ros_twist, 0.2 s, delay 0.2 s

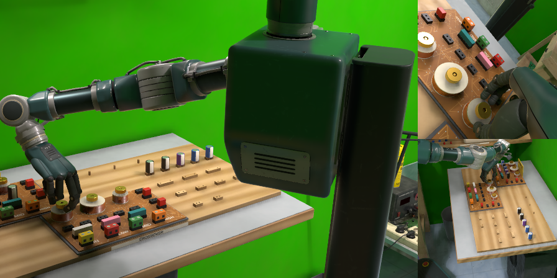R 563 -134 60, 0 0 -100, -98 21 0, 35, tips 15 22 125, 23 72 126, 6 71 125, -10 41 66, -22 39 60. Base. Camera -150 931 705, 31 -88 -36, -94 -35 4

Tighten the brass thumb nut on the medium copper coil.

twist: {linear: {x: -0.001, y: -0.003, z: 0.001}, angular: {x: 0.01, y: -0.01, z: -0.07}}
gripper: {position: 0.018}
thumb: {thumb_x: 0.000, thumb_y: 0.010, thumb_z: 0.000}
index: {index_x: 0.000, index_y: -0.025, index_z: 0.000}
middle: {middle_x: 0.003, middle_y: -0.021, middle_z: 0.000}
ring: {ring_x: 0.000, ring_y: 0.000, ring_z: 0.000}
little: {little_x: 0.000, little_y: 0.000, little_z: 0.000}
cmd_vel: {linear: {x: 0.000, y: 0.000}, angular: {z: 0.00}}
